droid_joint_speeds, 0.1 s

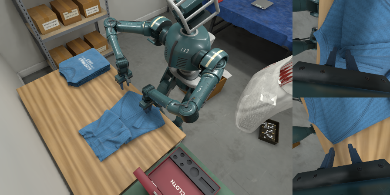R joints 93 51 -108 121 -96 75 -19, 375 -192 897, 0 0 -100, 100 -1 0, 40. L joints 81 19 -109 108 -105 72 3, 353 26 822, 1 0 -100, 100 1 1, 25. Torso joints 402. Base. Camera 812 539 1871, -40 -46 -80, -76 65 0

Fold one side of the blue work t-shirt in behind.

[0.00, 0.00, 0.00, 0.00, 0.00, 0.00, 0.00, 0.64, 0.00, 0.01, -0.01, 0.03, -0.01, 0.00, 0.02, 0.80, 0.000, 0.000, 0.000, 0.00]
